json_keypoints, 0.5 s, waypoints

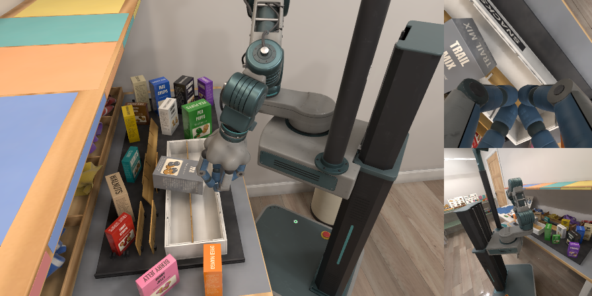R 158 399 153, 23 6 -97, -66 74 -12, 7, tips 0 -13 157, 13 0 158, 0 13 158, -13 0 158. Base. Camera -158 868 704, 42 -66 -62, -85 -53 -1
{"arm": {"points": [130.5, 391.9, 269.1, 167.4, 388.7, 154.1, 149.5, 408.7, 151.0], "thumb": [0.0, -13.1, 157.4], "index": [13.2, 0.0, 157.7], "middle": [0.0, 12.9, 157.8], "ring": [-13.0, 0.0, 157.9]}, "base": [0.0, 0.0, 0.000]}

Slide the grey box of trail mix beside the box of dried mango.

{"arm": {"points": [192.2, 336.5, 270.8, 227.6, 338.0, 155.5, 217.5, 362.2, 155.7], "thumb": [0.0, -12.3, 157.5], "index": [13.2, 0.0, 157.6], "middle": [0.0, 12.5, 157.5], "ring": [-13.0, 0.0, 157.8]}, "base": [-0.1, 0.0, 0.000]}
